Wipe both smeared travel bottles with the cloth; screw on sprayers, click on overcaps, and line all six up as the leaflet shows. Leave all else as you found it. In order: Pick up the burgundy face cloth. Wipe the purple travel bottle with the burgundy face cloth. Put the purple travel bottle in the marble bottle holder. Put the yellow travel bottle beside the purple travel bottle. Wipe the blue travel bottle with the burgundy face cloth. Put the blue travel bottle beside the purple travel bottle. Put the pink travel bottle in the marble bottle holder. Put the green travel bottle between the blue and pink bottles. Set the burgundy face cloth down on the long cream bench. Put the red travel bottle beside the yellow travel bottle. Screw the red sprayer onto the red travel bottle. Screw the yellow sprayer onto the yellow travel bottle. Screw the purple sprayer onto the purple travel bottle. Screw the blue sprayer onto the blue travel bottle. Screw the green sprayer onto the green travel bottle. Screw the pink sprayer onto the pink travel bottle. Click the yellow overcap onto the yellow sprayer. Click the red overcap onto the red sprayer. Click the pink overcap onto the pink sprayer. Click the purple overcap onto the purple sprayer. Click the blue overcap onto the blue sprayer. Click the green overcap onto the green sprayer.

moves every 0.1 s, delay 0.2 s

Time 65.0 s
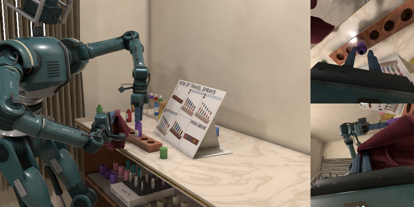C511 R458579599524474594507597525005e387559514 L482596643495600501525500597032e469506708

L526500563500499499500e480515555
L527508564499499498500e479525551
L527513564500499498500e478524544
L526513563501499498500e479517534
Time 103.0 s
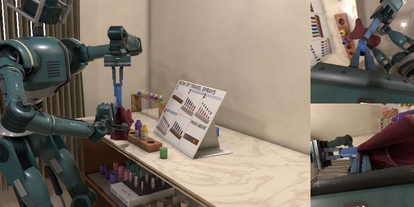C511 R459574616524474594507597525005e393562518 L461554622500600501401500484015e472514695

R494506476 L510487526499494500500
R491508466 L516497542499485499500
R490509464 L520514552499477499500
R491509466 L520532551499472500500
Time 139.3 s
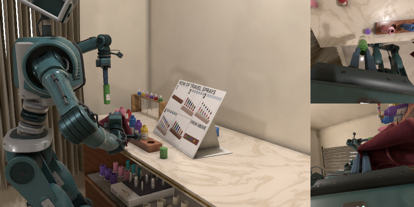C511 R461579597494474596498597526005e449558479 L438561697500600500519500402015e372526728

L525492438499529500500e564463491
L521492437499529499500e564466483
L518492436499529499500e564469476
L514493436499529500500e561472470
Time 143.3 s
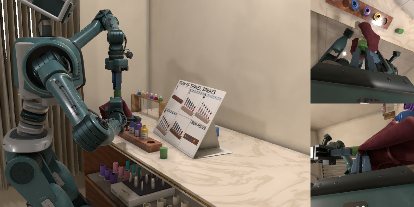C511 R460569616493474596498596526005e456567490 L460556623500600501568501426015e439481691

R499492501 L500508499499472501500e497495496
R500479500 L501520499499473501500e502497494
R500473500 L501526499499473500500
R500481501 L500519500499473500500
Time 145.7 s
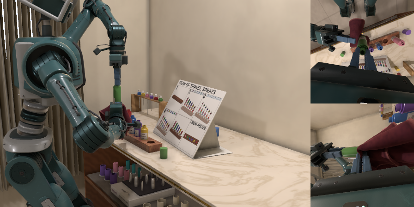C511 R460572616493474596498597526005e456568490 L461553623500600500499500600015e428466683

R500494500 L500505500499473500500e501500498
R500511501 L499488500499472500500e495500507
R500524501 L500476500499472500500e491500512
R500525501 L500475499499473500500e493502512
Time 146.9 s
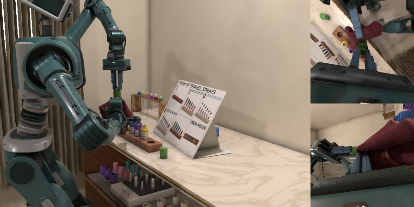C511 R460566616494474596498597526005e456566489 L460559624500600500406500535015e430466681

R500524501 L500475499499473500500e481488498
R500525501 L500474499499472500500e485493503
R500518501 L500482499499474500500e490497504
R500511501 L500490500499484500500
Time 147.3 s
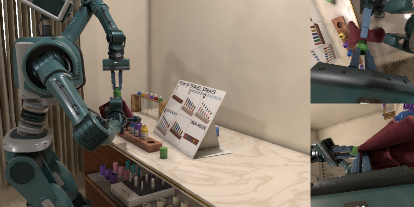C511 R460569616493474596498596526005e456567490 L460556624501600500400501496015e425461677

L500496499500494500500
hold
hold
hold
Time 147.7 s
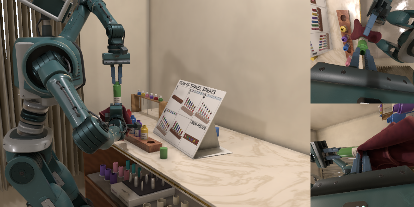C511 R460574616493474596498597526005e456569491 L460551623501600500404501471015e422460678

hold
hold
hold
hold
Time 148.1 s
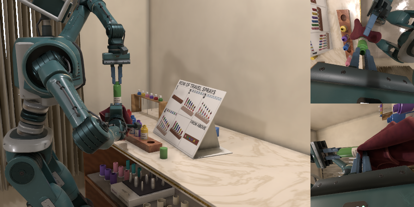C511 R460574616493474596498597526005e456569491 L460551623501600501404501471015e422460677

hold
L500499500499500500500
hold
R501503488 L501495507499501500500
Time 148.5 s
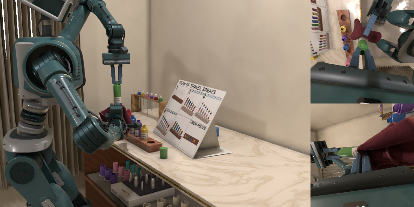C511 R460574616493474596498597526005e456569491 L460551623501600501404501471015e422460677

R502508470 L503488518499503500500
R503511458 L505489534500510500500e492516540
R503512455 L507499549500519500500e493528553
R502509468 L508512556500524500500e494537556
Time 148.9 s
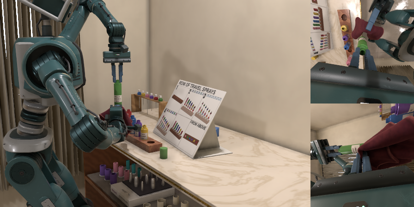C511 R461576610494474596498597526005e454565487 L461549627501600500404500473015e420461682

R501504485 L509520557500526500500e493544554
L508530552501527500500e496550548
R500500500 L507540545501527500500e499555542
L505548534500527500500e502551531
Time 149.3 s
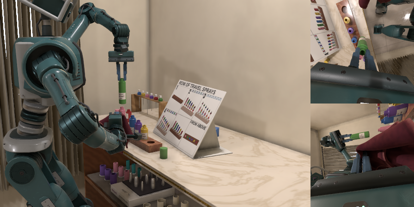C511 R462579597494474596498597526005e449558479 L463552648500600498400500504015e417476705

L503554524500527500500e505546521
L502551513500524499500e507537513
L501543506500519499500
L501527502500512499500
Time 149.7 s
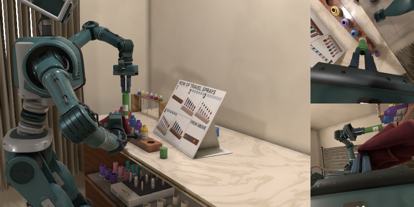C511 R462579597494474596498597526005e449558479 L465571663498600498409500542015e418497718

L500512500500505500500
hold
hold
hold
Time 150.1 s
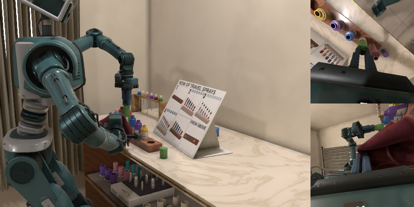C511 R462579597494474596498597526005e449558479 L466584665499600498419500559015e420504720

hold
hold
hold
hold
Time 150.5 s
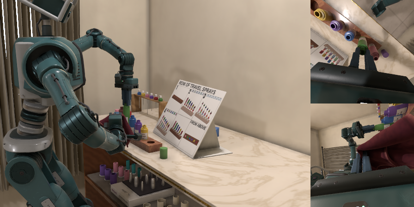C511 R462579597494474596498597526005e449558479 L465584664498600498419500558015e420504720

hold
hold
hold
hold
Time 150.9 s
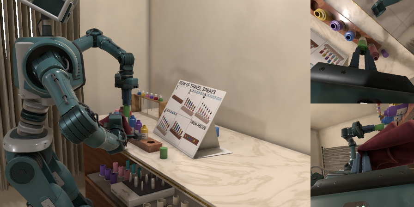C511 R462579597494474596498597526005e449558479 L465583664498600498419500558015e420504720

hold
hold
hold
hold
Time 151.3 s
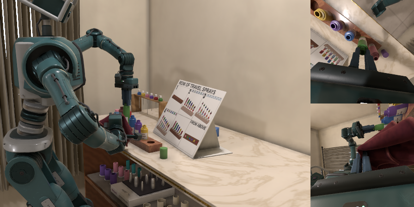C511 R462579597494474596498597526005e449558479 L465583664498600498419500558015e420504720

hold
L501505501
L501511501e502509502
L501513501e502513503
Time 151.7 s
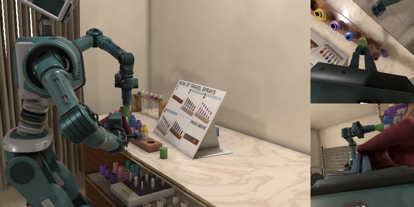C511 R462579597494474596498597526005e449558479 L465583664498600498419500558015e420504720

L501513501e502513503
L500512501
L500511500
hold
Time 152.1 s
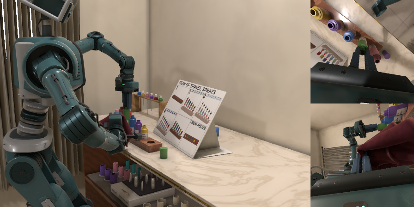C511 R462579597494474596498597526005e449558479 L466588665498600498419500558015e421508721

L500511500
hold
hold
hold
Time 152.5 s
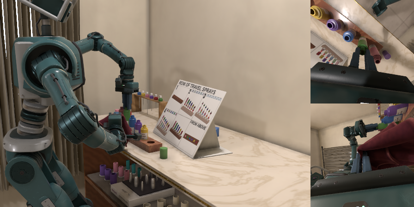C511 R461579597494474596499597526005e449558479 L466588665499600498419500558015e421509721

L499501500
L499491500
L500482500
L500478499
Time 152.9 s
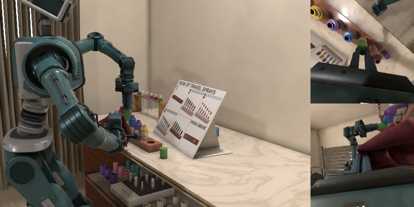C511 R461579597494474596498597526005e449558479 L466588665498600498419500558015e421509721

L500486500
hold
hold
hold
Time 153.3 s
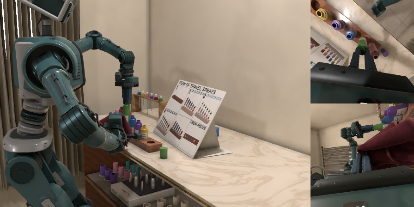C511 R462579597494474596498597526005e449558479 L466581665498600498419500558015e419507721

hold
hold
hold
hold
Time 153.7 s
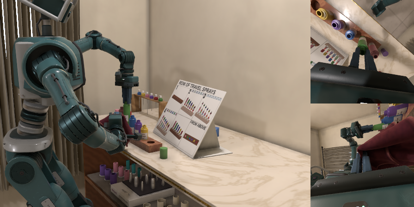C511 R462579597494474596498597526005e449558479 L466581665498600498419500558015e419507721

hold
hold
hold
hold
